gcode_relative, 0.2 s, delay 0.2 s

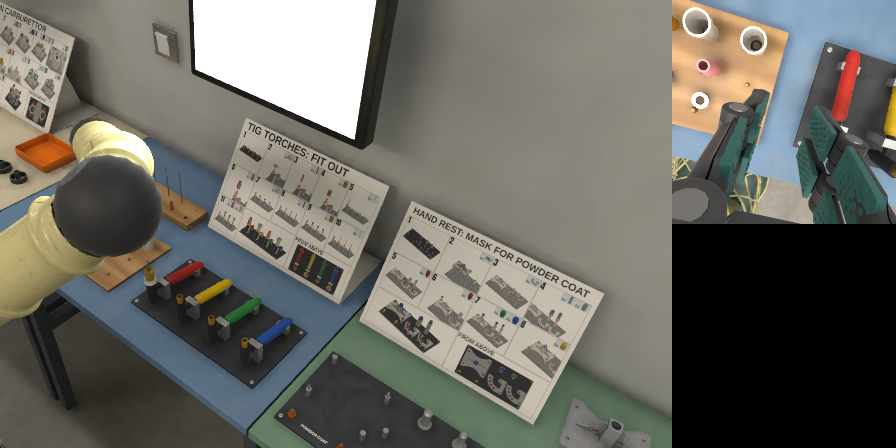R 600 -157 170, 19 -1 -98, 0 -100 1, 36. Base. Camera 22 -1010 1026, 66 39 -64, 57 -81 10

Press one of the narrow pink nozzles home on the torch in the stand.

G91 G1 X9.3 Y35.6 Z-9.6 A-0.1 B3.4 C-0.1 S36.4
